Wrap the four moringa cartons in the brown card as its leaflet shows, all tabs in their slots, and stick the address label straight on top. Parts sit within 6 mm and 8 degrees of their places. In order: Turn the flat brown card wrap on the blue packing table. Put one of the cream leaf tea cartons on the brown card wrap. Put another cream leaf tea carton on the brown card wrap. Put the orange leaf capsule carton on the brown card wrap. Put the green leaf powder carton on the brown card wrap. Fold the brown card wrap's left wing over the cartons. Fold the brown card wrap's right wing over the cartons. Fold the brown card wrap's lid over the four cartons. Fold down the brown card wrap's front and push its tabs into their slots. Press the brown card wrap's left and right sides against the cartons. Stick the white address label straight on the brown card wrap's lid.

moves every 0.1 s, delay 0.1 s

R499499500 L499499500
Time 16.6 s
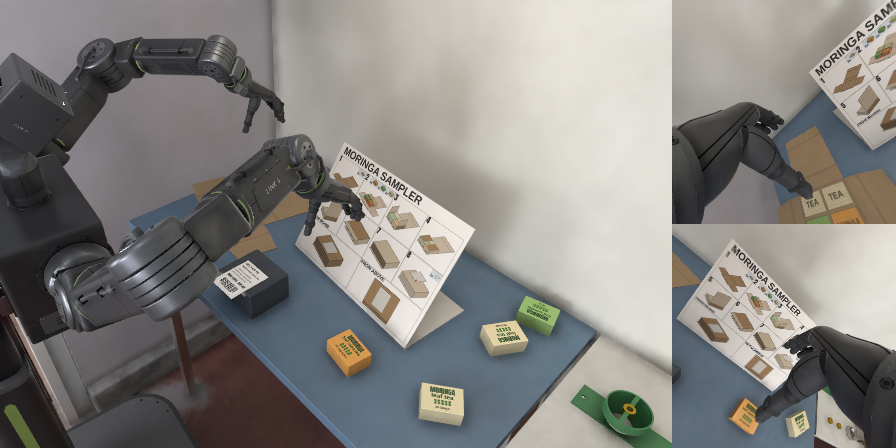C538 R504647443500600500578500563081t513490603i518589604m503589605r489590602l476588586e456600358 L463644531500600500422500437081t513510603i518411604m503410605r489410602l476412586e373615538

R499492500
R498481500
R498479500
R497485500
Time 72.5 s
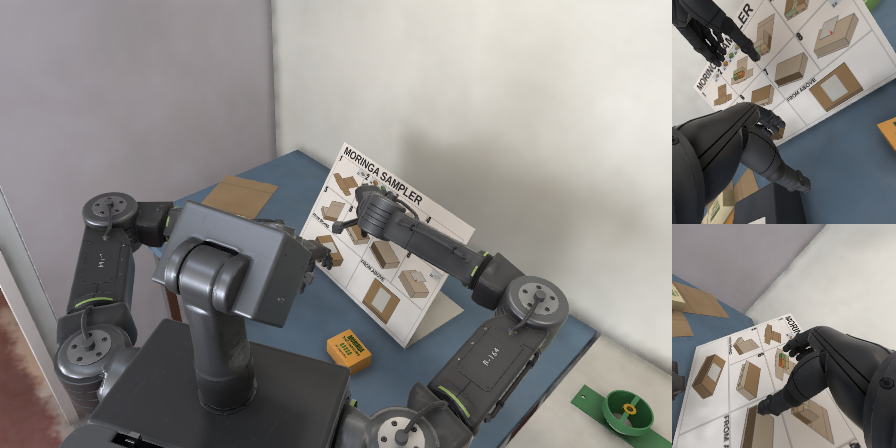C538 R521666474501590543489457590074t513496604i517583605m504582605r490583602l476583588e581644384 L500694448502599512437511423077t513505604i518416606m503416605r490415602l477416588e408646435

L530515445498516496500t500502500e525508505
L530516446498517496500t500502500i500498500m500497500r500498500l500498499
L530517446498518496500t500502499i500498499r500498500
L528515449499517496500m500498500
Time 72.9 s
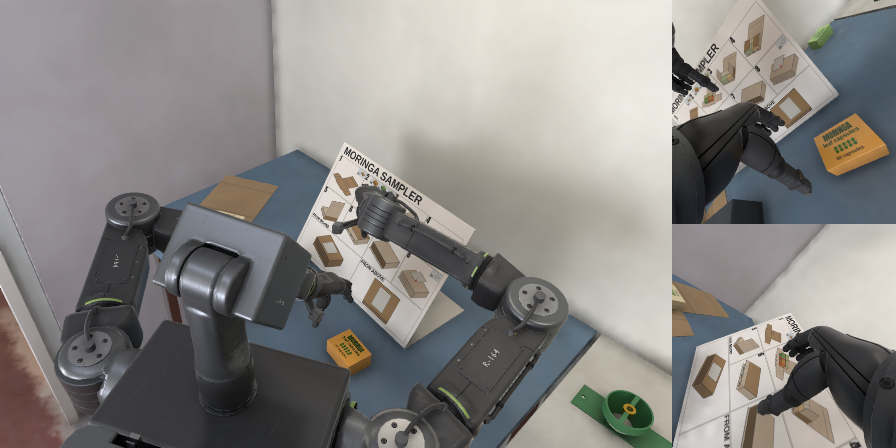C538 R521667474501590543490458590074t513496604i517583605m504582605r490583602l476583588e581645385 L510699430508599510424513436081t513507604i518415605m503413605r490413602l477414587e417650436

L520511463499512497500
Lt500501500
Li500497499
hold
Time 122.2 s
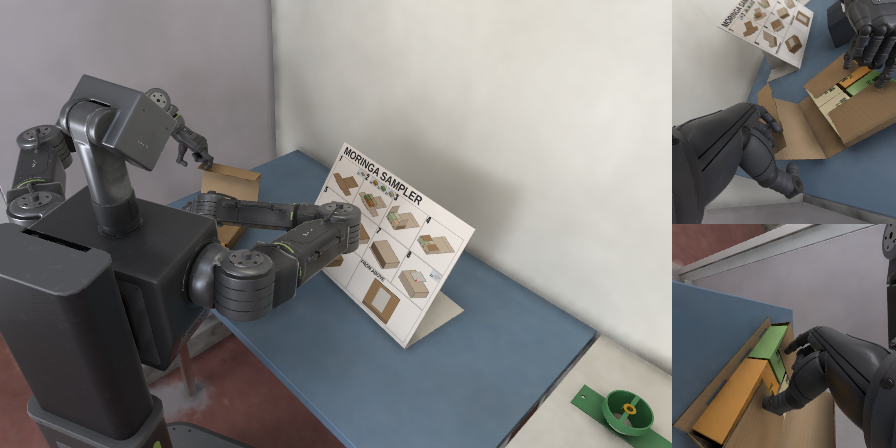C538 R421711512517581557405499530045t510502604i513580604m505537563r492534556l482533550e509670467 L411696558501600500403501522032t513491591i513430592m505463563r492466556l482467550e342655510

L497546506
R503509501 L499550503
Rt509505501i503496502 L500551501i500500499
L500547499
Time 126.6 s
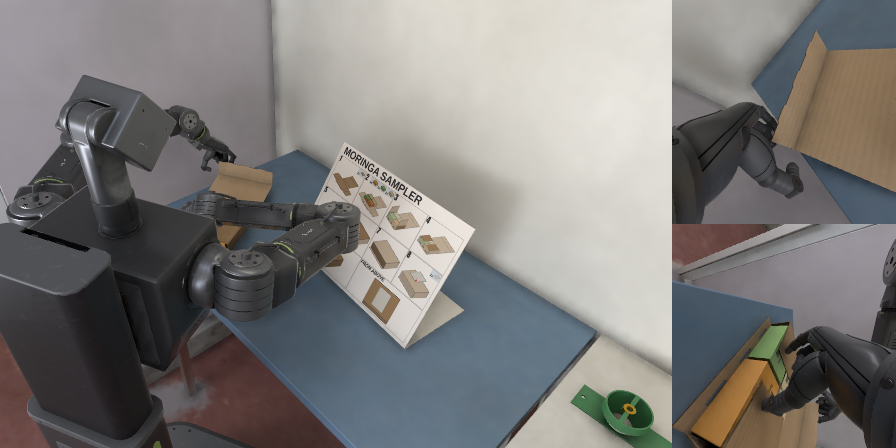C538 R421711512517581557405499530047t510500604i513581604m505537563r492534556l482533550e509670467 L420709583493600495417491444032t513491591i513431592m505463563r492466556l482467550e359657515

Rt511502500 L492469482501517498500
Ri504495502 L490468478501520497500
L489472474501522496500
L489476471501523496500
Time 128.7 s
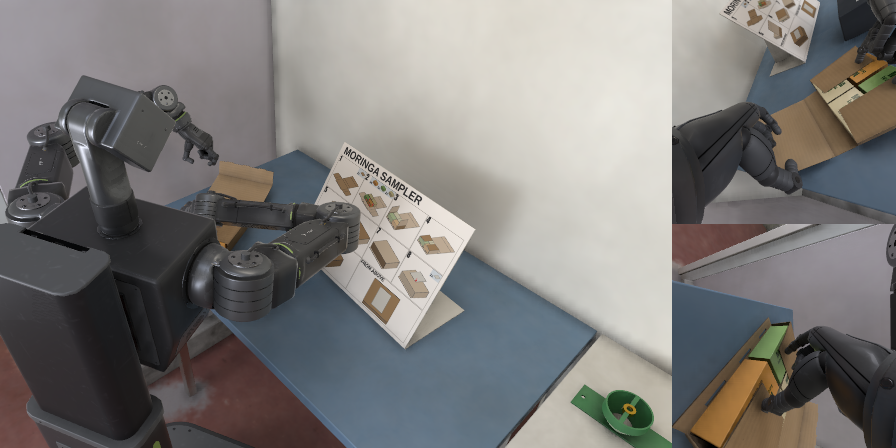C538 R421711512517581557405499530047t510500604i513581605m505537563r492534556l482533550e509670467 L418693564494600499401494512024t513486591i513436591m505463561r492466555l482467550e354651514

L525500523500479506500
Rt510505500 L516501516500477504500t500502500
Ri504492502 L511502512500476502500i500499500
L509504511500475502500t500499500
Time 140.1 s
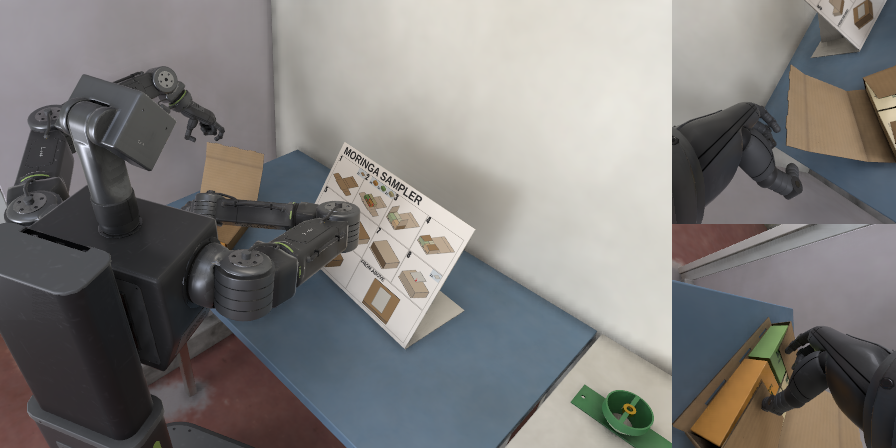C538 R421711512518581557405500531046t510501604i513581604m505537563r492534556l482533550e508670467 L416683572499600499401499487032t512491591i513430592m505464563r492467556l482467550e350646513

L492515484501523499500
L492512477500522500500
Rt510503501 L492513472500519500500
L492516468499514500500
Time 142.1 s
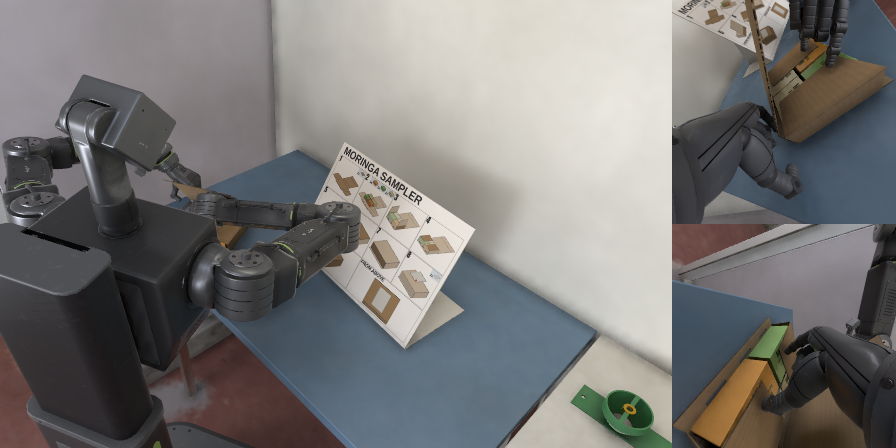C538 R421711512517581557405499530046t510500604i512581605m505537563r492534556l482533550e509670467 L406716546500600500403500523032t512491591i513430592m505464563r492467556l482467550e331659505

hold
L504491499500501500500
Ri505495501 L507483498t500502502i500499503
L508476491500497500500t501503503i500498504
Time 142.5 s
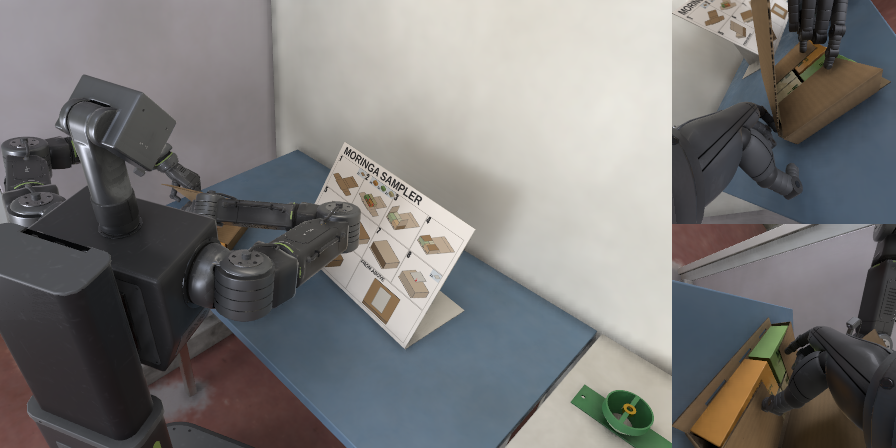C538 R421711512517581557405499530046t510500604i512581605m505537563r492534556l482533550e509670467 L406715546500600499403500523032t512491591i513430592m505464563r492467556l482467550e331659505

L507474484500493500500i500497503
Ri505495501 L505472477500489500500t500504505i501494506
Rt509504501 L502472472500487500500t500502503i501496504e479483486
L500472470500488500500t500504505i502494506
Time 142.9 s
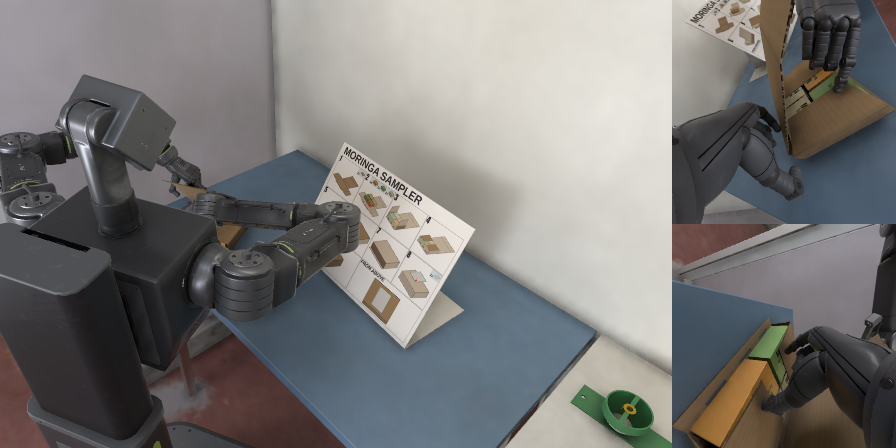C538 R421711512517581557405499530047t510500604i512581605m505537563r492534556l482533550e509670467 L408706540500600500401500514039t513496596i512424598m505464563r492467556l482467550e326654502

L499472471499490500500t500503503i501496504
Rt509505500 L497472473t500502502
R503507500 L496474476499498500500t500501501
R502500493 L497482483i500501500
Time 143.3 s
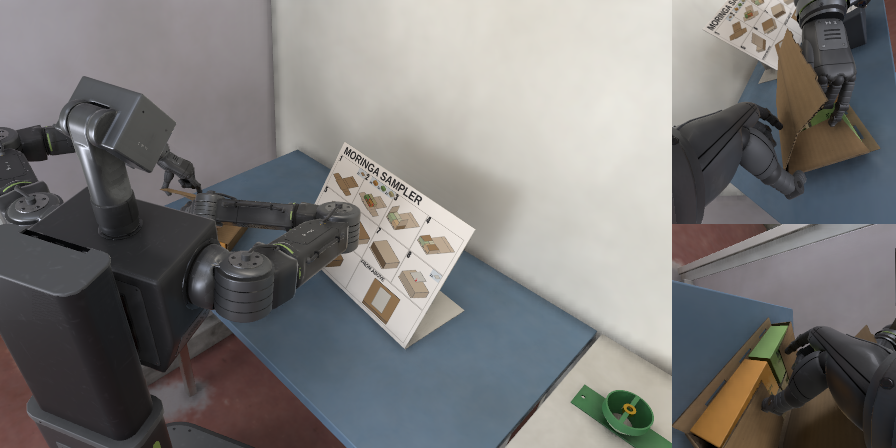C538 R421711512517581557405499530047t510500604i512581605m505537563r492534556l482533550e509670467 L407696531500600500400500504045t513499599i513419603m505464563r492467556l482467550e320650497

R501492483498501500500 Li500502499
R501486467496500500500i505494501 L500496496i500503498
R505482455495500501500e509492496 L500498497
R522481457494500501500i500500499e524487487
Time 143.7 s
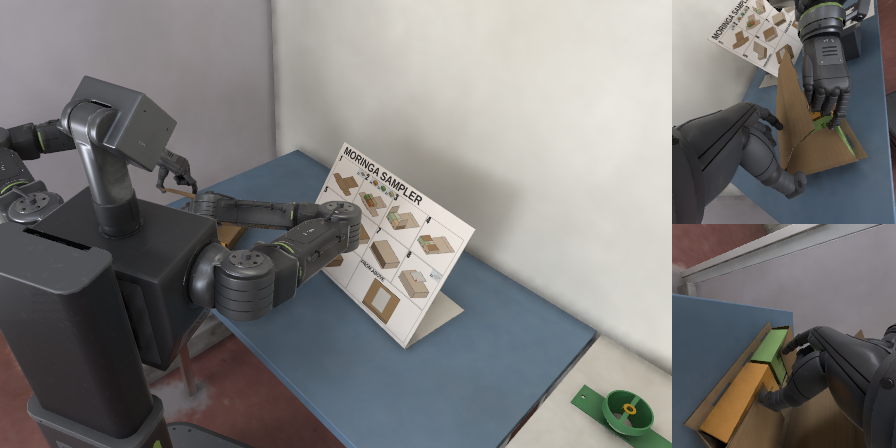C538 R421708506517582554405500531040t518504604i517576606m505537563r492534556l482533550e510669466 L406693528500600500400500504044t513499600i513422602m505464563r492467556l482467550e319649495

R540482467494500501500t496495500i496504499e541484475
R554484476493500501500t494494500e554480463 Li499500500
R560485481493500502500t494494500i496504500e557477453
R562486484492501502500
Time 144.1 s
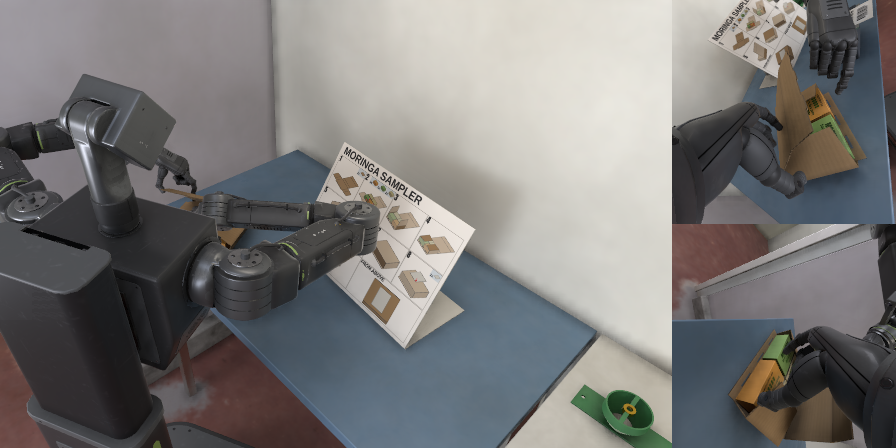C538 R433702495515586549405500530046t515500604i514579605m505537563r492534556l482533550e525663455 L406693528500600499400500504044t513499600i512422601m505464563r492467556l482467550e318649495

R562487488491501502500 L500500498t500502502i500499502
R558492503489500502500 L500504493502503500500
R551497521487500504500 L499509487504506499500t500502502i501498503
R541502538486501504500 L498513484505508499500t500501502i501498503
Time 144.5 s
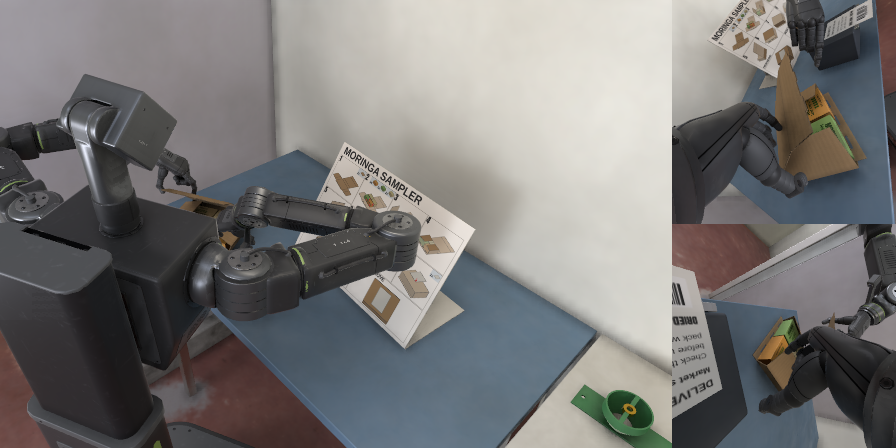C538 R453699492513591539405501530049t512498604i512581605m505537563r492534556l482533550e538656438 L406694527500600501400500506047t513501602i512421603m505464563r492467556l482467550e318650495

R530506549487501504500 L497515482506509499500t500501502i501498502
R522509554489500503500 L497516482506508499500
R517511556491500503500 L498517481506508499500i501500501
R515512556492500503500 L499517482506508499500i501501501
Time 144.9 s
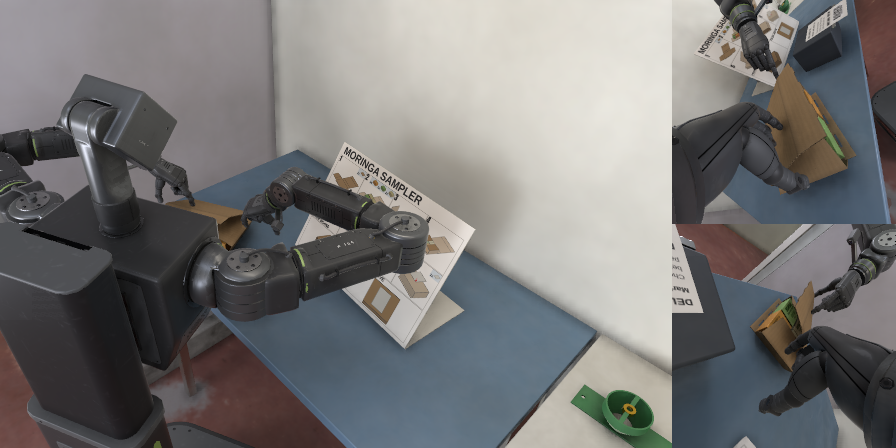C538 R464702507508597525405500530049t512498604i512581605m505537563r492534556l482533550e536656442 L405699521502600507401501515049t513503604i512418605m505464563r492467556l482467550e315651492

R514512553492501503500e477507531 L499517483506508499500
R509509537e482505523 L500512487
R505504519 L500506492503503499500i501501499
L500502496501501500500
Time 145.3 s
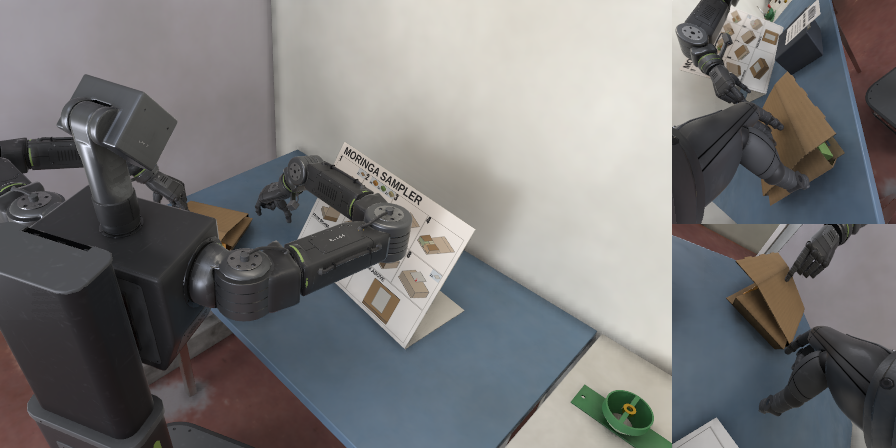C538 R468706523505599516405500531049t512498604i512581605m505537563r492534556l482533550e530658450 L405704517504599513403501523049t513502604i513419606m505464563r492467556l482467550e313653490

hold
hold
hold
hold
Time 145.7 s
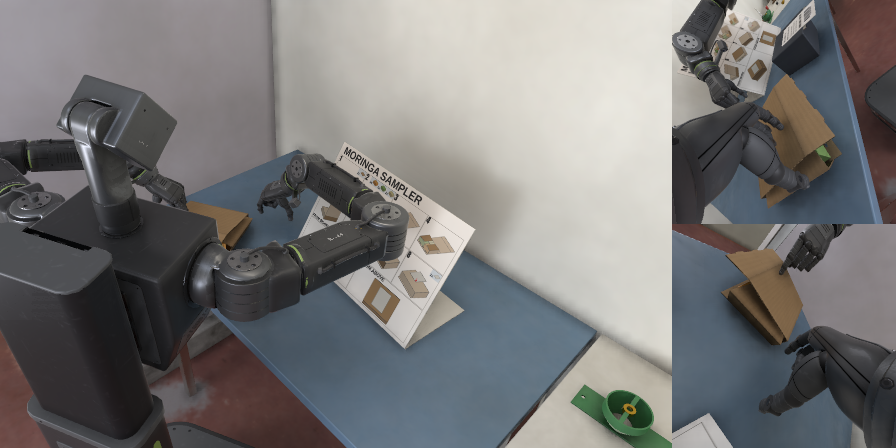C538 R469706524505598517405500531049t512498604i512581605m505537563r492534556l482533550e530658450 L405704516504599514403501523048t513502604i513419605m505464563r492467556l482467550e313653490

hold
L500499498i500500499
Li499500499
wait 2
R494503519497499501500 L500500498i500501501
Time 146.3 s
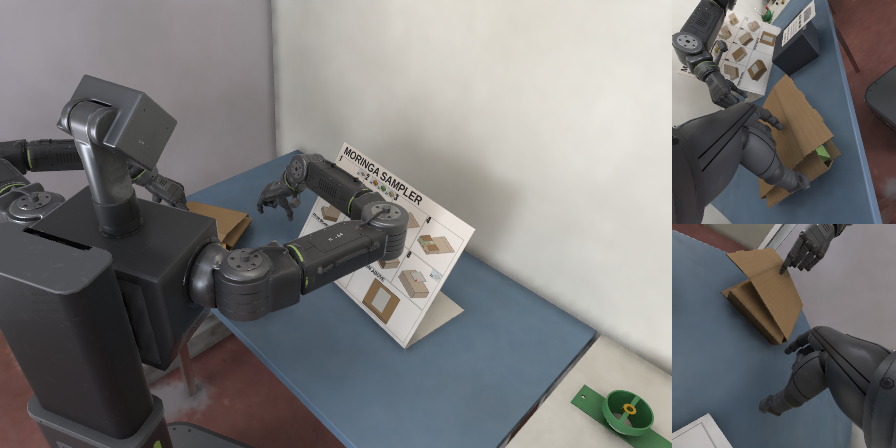C538 R469706524505598517405500531049t512498604i512581605m505537563r492534556l482533550e530658450 L405704516504599514403501523049t513502604i513419604m505464563r492467556l482467550e313653490

R487507539495498501500
R474510548493498502500 L500500498
R463512544494498502500 L500500498
R451512533495499501500 L500500496500499500500
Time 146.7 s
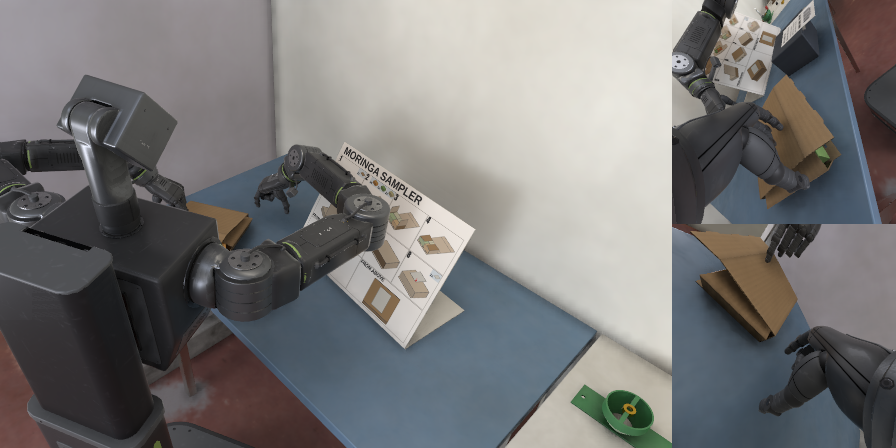C538 R462709538502600509404500529049t512498604i512581605m505537563r492534556l482533550e517661463 L405704516504599514403501523048t513502604i513419605m505464563r492467556l482467550e313653490

R444511523496500501500e443504533
R440511516496500501500 L500499496
R440511513496500501500 L500500496
R442511509496500501500
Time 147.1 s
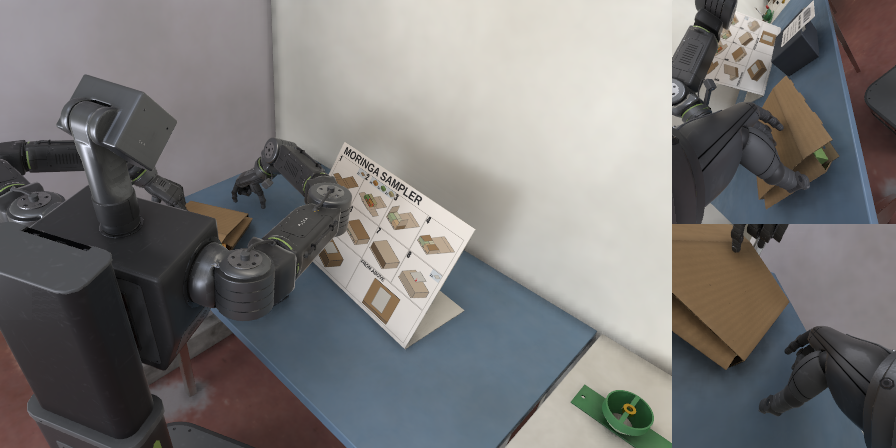C538 R443713546501600503404500528049t512498604i512581605m505537563r492534556l482533550e498663474 L405704515504599514403501523048t513502604i512420605m505464563r492467556l482467550e312653489

R447511504497500501500 L500500496501499500500i500499500
R461508493
R476505483 L500500495
R488502480e511499498 L499503489501501500500
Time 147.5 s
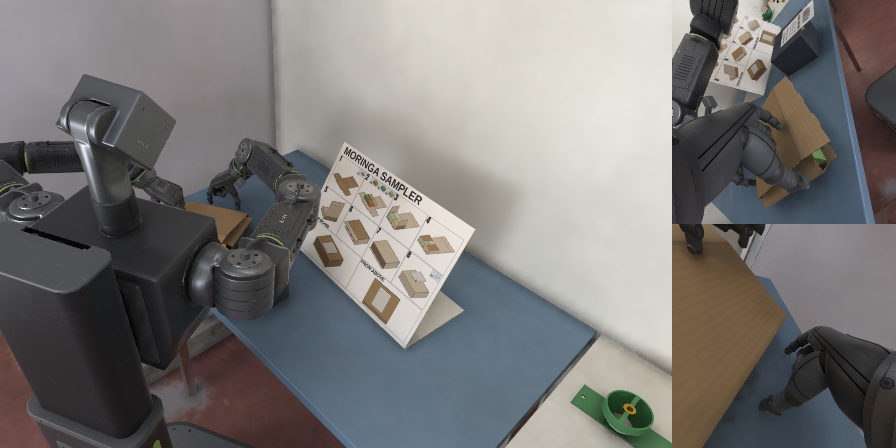C538 R428716545500600500404500528049t512498604i512581605m505537563r492534556l482533550e488665477 L404704514504599515402501522049t513502604i512419605m505464563r492467556l482467550e312653489

R495500484 L497507483502502500500
R497499488 L495510478503503500500i501501500
R498499491 L495511477503503499500
L497508483
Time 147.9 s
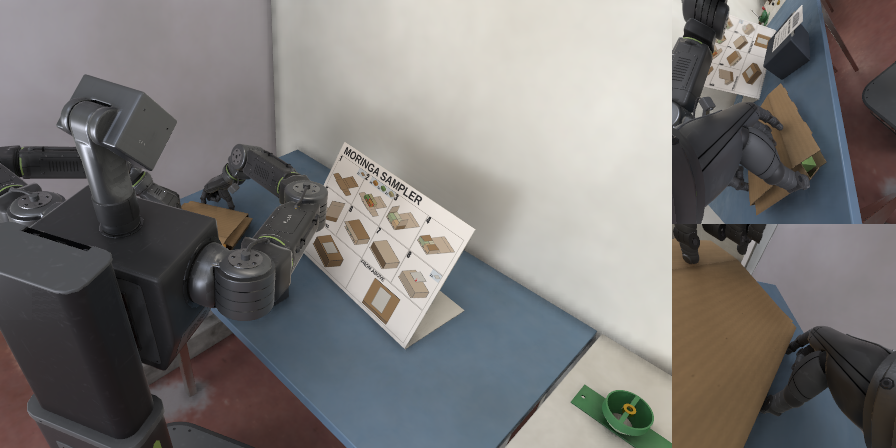C538 R426716541500600500404500528049t512498604i512581605m505537563r492534556l482533550e491664476 L403707508505598517403501524048t513502604i513419605m505464563r492467556l482467550e309654485

L499504491501501500500
hold
hold
hold
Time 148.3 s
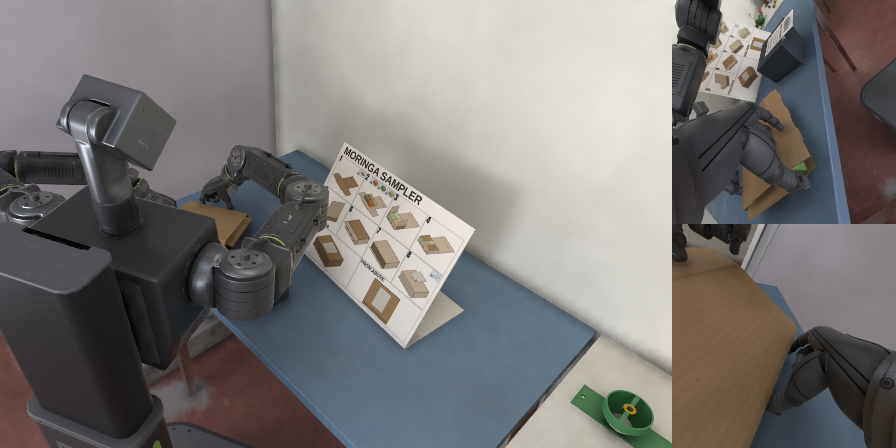C538 R426716541500600500404500528049t512498604i512581605m505537563r492534556l482533550e492664476 L402709506506598518403501525048t513502604i513420605m505464563r492467556l482467550e308654484

hold
R500499498 L500506496503500500500i499500500
R499499498i501499500 L499513493505499499500
R499499498500499500500 L499518493506499499500
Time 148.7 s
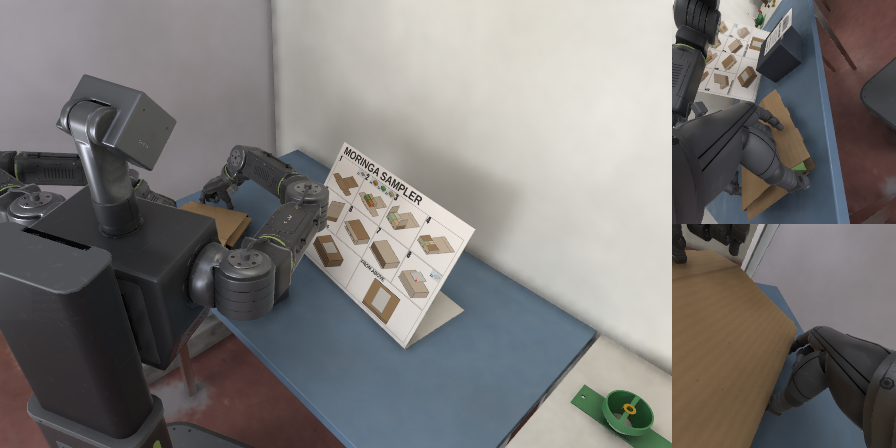C538 R426716541500600500404500528049t512498604i512581605m505537563r492534556l482533550e492664476 L402711506506598520403501525048t513502604i512419605m505464563r492467556l482467550e308655483

R498499498 L499519496507499498500
Ri501500499 L500516500508499498500
L501512503508500498500i501500500
Ri500501500 L502506505507500499500
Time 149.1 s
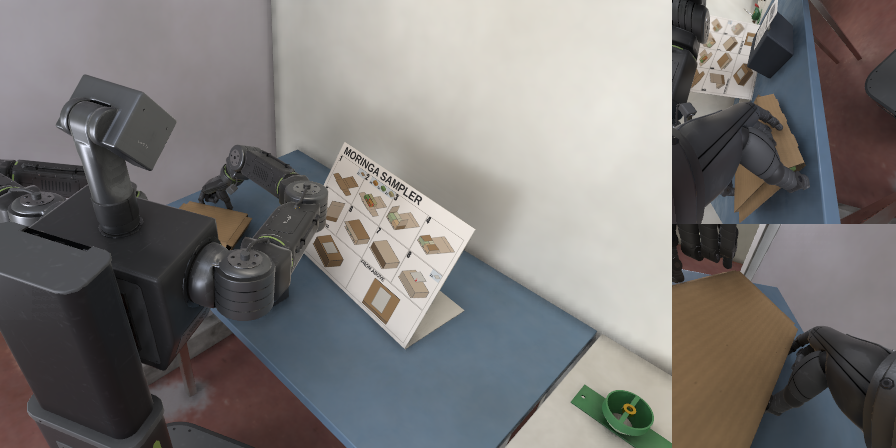C538 R426716540500600500404500528048t512498604i513579604m505537563r492534556l482533550e491664476 L402716506508596528403501524049t513502604i512419604m505464563r492467556l482467550e307656482

Ri500502500 L503502507505500499500
L503500508
L503500508
L502502507
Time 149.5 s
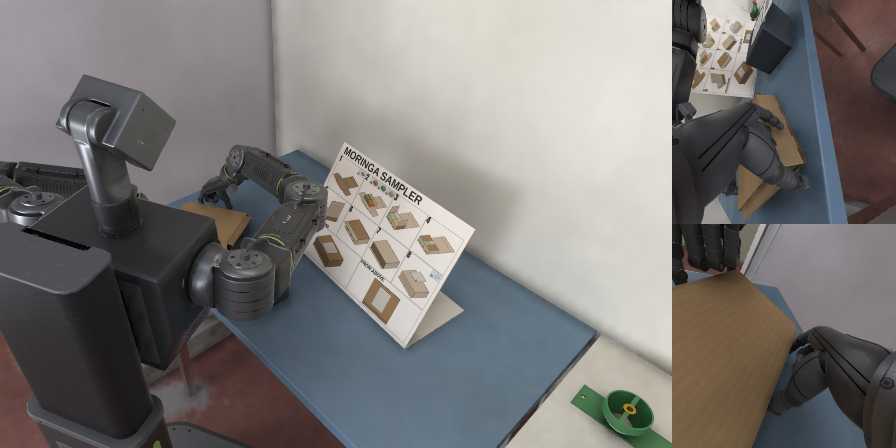C538 R426716541500600500404500528048t512498604i513581604m505537563r492534556l482533550e491664476 L403717508510594532403502524049t513502604i514419605m505464563r492467556l482467550e308657483

Rt501499499 L502503505i498501500
Rt502499499 L501504503
L501505502i497501500
Ri501501501 L501504502
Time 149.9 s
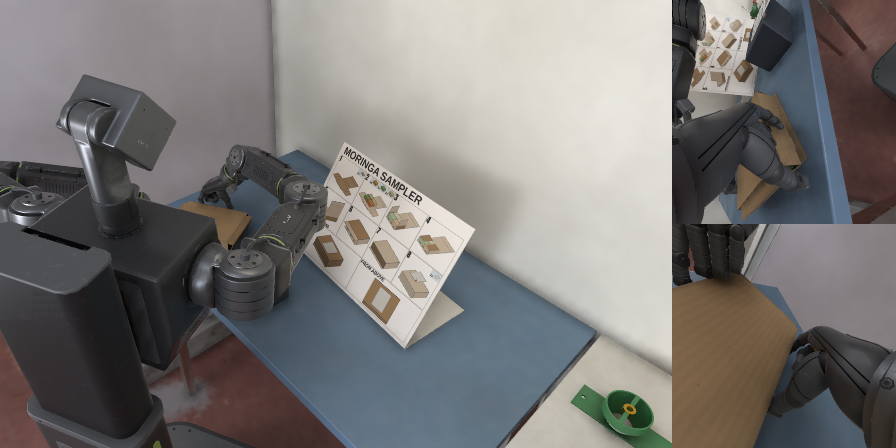C538 R426716541500600500404500528048t512498604i512581604m505537563r492534556l482533550e491664476 L403718510510594532403502525049t513502604i514418605m505464563r492467556l482467550e308657484

Rt502499500
hold
Rt503499500 Li496502500
Ri502499500
Li496503500
R501498501t504499500i503499500 L499499497i496503500m499499500
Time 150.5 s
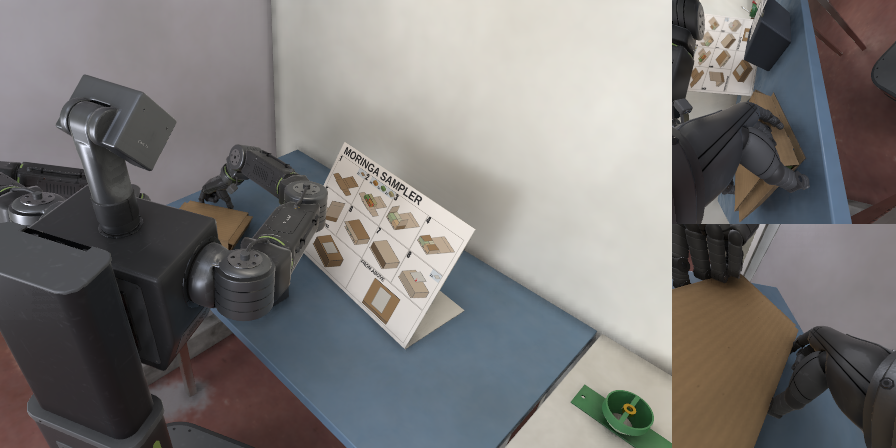C538 R426716541500600500404500528049t511498603i512581605m505537563r492534556l482533550e491664476 L403719510510594532403502525049t513502604i514418605m505464563r492467556l482467550e308657484

R504495507i503499500 L497497489499499501500
R510485508 L496487485495499502500i496503500
R518470504t500500501 L497472486490499503500i499501500
R526465493501501502500t498500500i499500500 L498463496486499502500i502499500m501501500
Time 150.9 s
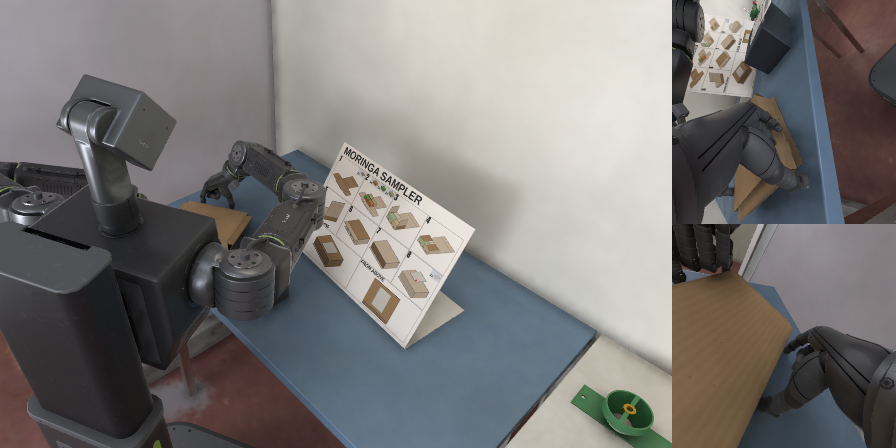C538 R428712543500600500404500527049t515497604i514580605m505537563r492534556l482533550e491662476 L402715506508596528403501524048t513502604i510421605m504463563r492467556l482467550e307656482

R529471479502504506500e550491483 L500464511484498498500
R531483466504508511500i498501500e565498473 L500473528483496493500
R531492455504510514500 L501483542485494488500i501499500
R532497448504511516500 L500491551486492485500
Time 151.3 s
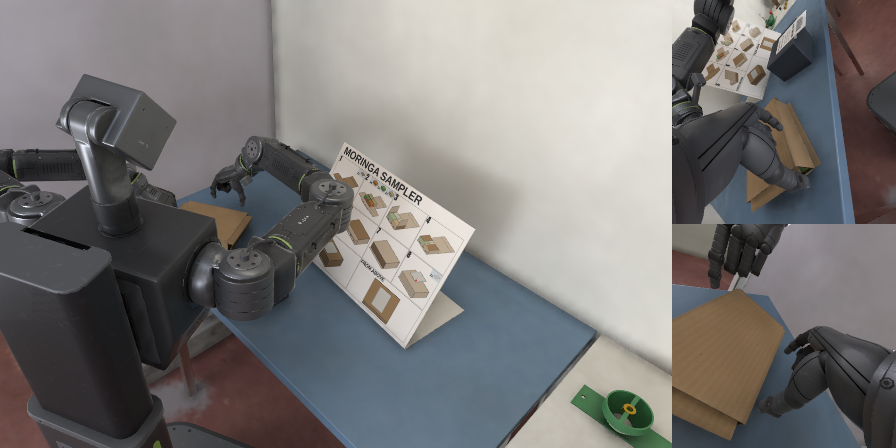C538 R438705534491599505407490534049t513497604i513581605m505537563r492534556l482533550e510660468 L402705513512599509402510519048t513502604i512420605m505464563r492467556l482467550e308654484

R532498445504511516500 L500495555487491484500e513504518
R526498453504509514500 L499497547490492487500e513503517
R516499470 L500498529
hold
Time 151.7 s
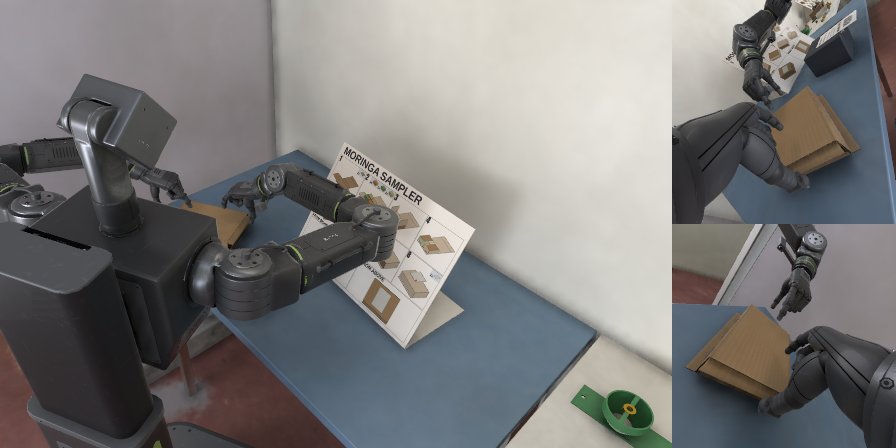C538 R446704519477596513414473543050t513497604i512581605m505537563r492534556l482533550e528663452 L403704529526596498404527509048t513502604i512419605m505464562r492467556l482467550e312655489

L500500503500499499500
hold
hold
hold
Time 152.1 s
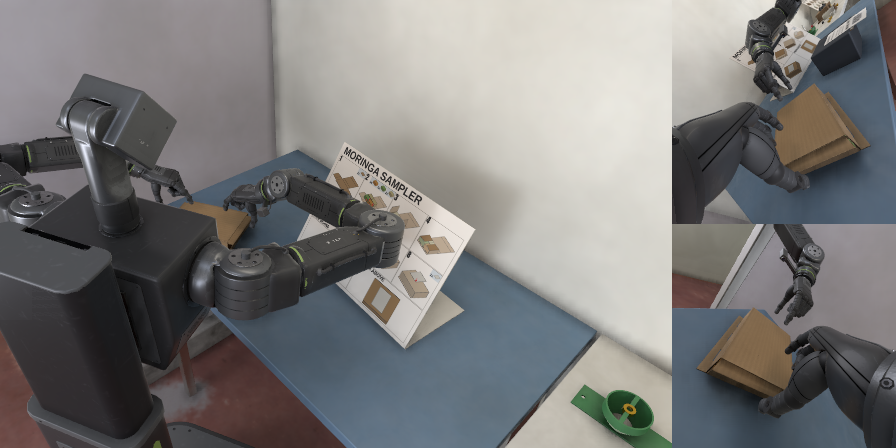C538 R446704518475596512414473543050t513497604i512581605m505537563r492534556l482533550e529664451 L403704530527596498404527508048t513502604i512419605m505464562r492467556l482467550e312655489

hold
L500499498
R501500498
L501499498
L501499498
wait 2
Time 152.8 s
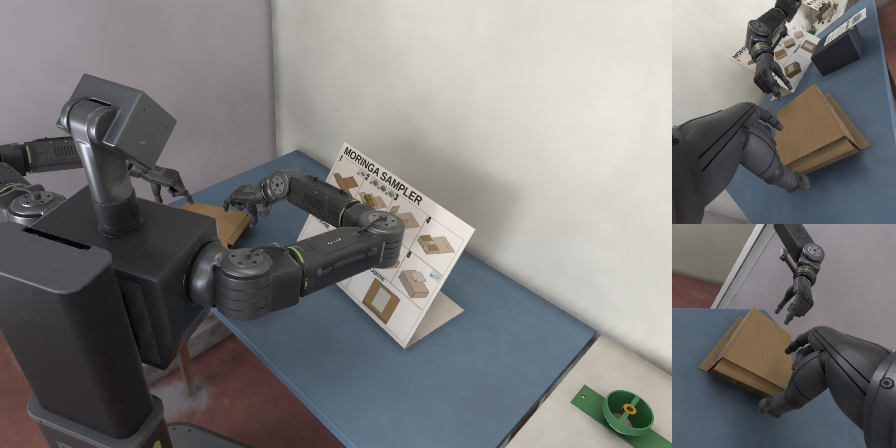C538 R446704518475596512414473543050t513497604i512581605m505537563r492534556l482533550e529664451 L403704530527596498404527508048t513502604i512419605m505464562r492467556l482467550e312655489

hold
R503506499502500504500t499504497i500495494 L499505499500500496500t500497496i500505494
R505512499503500507500t499508491i500492491 L497511500499500492500t500493492i500508491
R506516499504500510500t500512488i501489488 L496516501499500490500t500489487i501511487
R505517499504500510500t501510494i501494498 L497517502500500489500t500489493i500506497
